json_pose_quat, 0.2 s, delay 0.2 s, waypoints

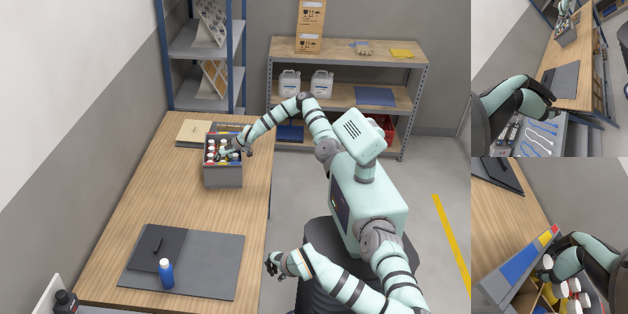R 456 -531 134, 19 -14 -97, 98 7 18, 25, tips 13 16 104, 18 54 105, 4 53 105. L 363 280 341, 4 -4 -100, -50 86 -6, 12, tips 12 -27 105, 17 -52 105, 4 -51 106. Base. Camera 554 993 1307, -8 -80 -60, -99 11 -1
{"right": {"position": [0.456, -0.531, 0.134], "rotation": [0.120, 0.682, 0.721, 0.013], "gripper": 0.025, "thumb": [0.013, 0.016, 0.104], "index": [0.018, 0.054, 0.105], "middle": [0.004, 0.053, 0.105]}, "left": {"position": [0.363, 0.280, 0.341], "rotation": [0.017, -0.260, 0.965, -0.025], "gripper": 0.012, "thumb": [0.012, -0.027, 0.105], "index": [0.017, -0.052, 0.105], "middle": [0.004, -0.051, 0.106]}, "base": [0.000, 0.000, 0.000]}

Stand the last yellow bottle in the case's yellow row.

{"right": {"position": [0.457, -0.531, 0.135], "gripper": 0.031, "thumb": [0.013, 0.012, 0.105], "index": [0.018, 0.057, 0.106], "middle": [0.003, 0.056, 0.106]}, "left": {"position": [0.363, 0.281, 0.341], "rotation": [0.015, -0.255, 0.966, -0.026], "index": [0.018, -0.052, 0.105], "middle": [0.004, -0.052, 0.106]}, "base": [0.000, 0.001, 0.000]}
